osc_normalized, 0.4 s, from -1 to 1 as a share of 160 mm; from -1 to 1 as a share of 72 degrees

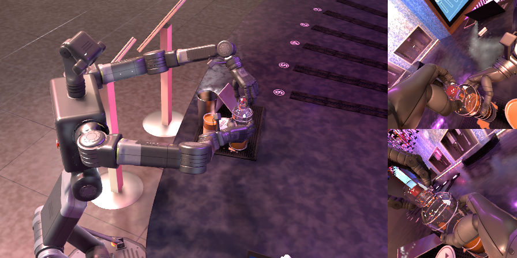R 638 -31 1116, 48 85 -19, 87 -49 0, 64, tips 16 9 125, 21 88 125, 4 88 125, -12 89 122, -27 87 109. L 636 -35 1220, 6 -16 -99, -33 93 -17, 39, tips 15 -19 124, 21 -73 125, 4 -74 125, -12 -67 122, -27 -69 109. Camera -56 -1394 2239, 27 75 -61, 95 -31 3

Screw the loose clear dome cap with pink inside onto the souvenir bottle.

[0.000, -0.002, 0.000, 0.000, 0.000, 0.000, -0.03, 0.000, 0.000, 0.000, 0.000, 0.000, 0.000, 0.000, 0.000, 0.000, 0.000, 0.000, 0.000, 0.000, 0.000, 0.000, -0.004, -0.003, 0.001, -0.005, -0.005, -0.011, 0.49, -0.004, -0.008, -0.005, 0.000, 0.000, 0.000, 0.000, 0.000, 0.000, 0.000, 0.000, 0.000, 0.000, 0.000, 0.000]
